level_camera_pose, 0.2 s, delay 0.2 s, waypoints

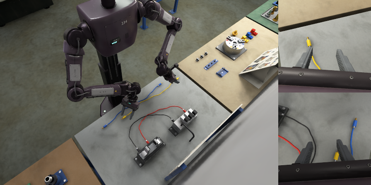R -82 1094 486, -29 77 -56, -89 -1 45, 56. L 287 1094 795, 61 76 21, 32 1 -95, 56. Base. Camera 1209, 0 85 52, 100 0 0
R479773371471577444411499545056 L572774449561576521532501405056 B500500500

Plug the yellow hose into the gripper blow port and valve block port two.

R478777377461576448419499559056 L574777457558575531546501411056 B501500500
